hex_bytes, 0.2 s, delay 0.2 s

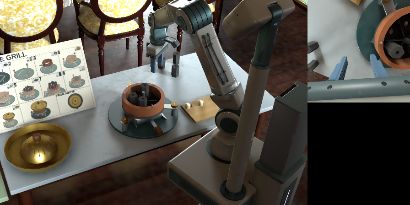R 46 1096 1585, 0 100 0, -48 0 -88, 50. Base. Camera 1259, 2 63 77, 100 -3 0

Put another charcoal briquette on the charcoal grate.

7C365D8037F98049E28AA800800800
